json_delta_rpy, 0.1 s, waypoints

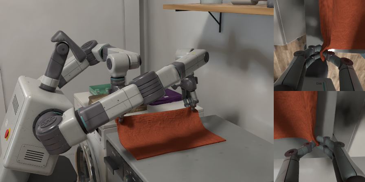R 784 -59 82, 14 -1 -99, 0 100 -1, 0, tips 0 -15 143, 12 0 145, -12 -1 145. L 439 -58 84, 0 0 -100, 1 -100 0, 0, tips 0 15 144, 12 -1 146, -12 -1 146. Camera -7 -1327 578, 37 89 -27, 92 -39 -2

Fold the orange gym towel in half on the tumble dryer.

{"right": {"position": {"x": 4.3, "y": -66.6, "z": 0.0}, "rotation": {"roll": 0.0, "pitch": -0.2, "yaw": 0.0}, "thumb": {"thumb_x": 0.0, "thumb_y": 22.9, "thumb_z": -12.4}, "index": {"index_x": 0.0, "index_y": -19.2, "index_z": -11.5}, "middle": {"middle_x": 0.0, "middle_y": -19.2, "middle_z": -11.8}}, "left": {"position": {"x": -4.9, "y": -62.9, "z": 0.0}, "rotation": {"roll": 0.0, "pitch": 0.0, "yaw": -0.1}, "thumb": {"thumb_x": 0.0, "thumb_y": -26.2, "thumb_z": -14.4}, "index": {"index_x": 0.0, "index_y": 19.9, "index_z": -11.9}, "middle": {"middle_x": 0.0, "middle_y": 22.6, "middle_z": -13.2}}}
